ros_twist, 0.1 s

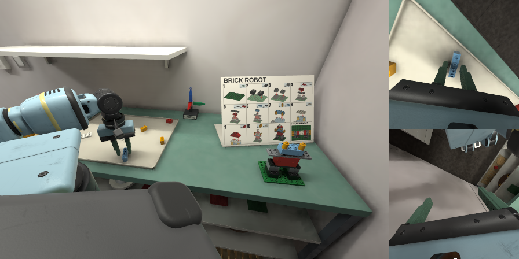R 270 -310 326, 0 0 -100, 0 100 0, 110. L 156 597 33, -1 0 -100, -98 19 1, 30. Base. Head 60 33. Camera 180 77 421, 41 73 -55, 87 -49 0

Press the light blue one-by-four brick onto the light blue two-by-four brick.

right_twist: {linear: {x: 0.000, y: 0.000, z: 0.000}, angular: {x: 0.00, y: 0.00, z: 0.00}}
right_gripper: {position: 0.110}
left_twist: {linear: {x: -0.001, y: -0.006, z: -0.012}, angular: {x: 0.00, y: 0.00, z: 0.00}}
left_gripper: {position: 0.030}
cmd_vel: {linear: {x: 0.000, y: 0.000}, angular: {z: 0.00}}
head: {pan: 0.00, tilt: 0.00}
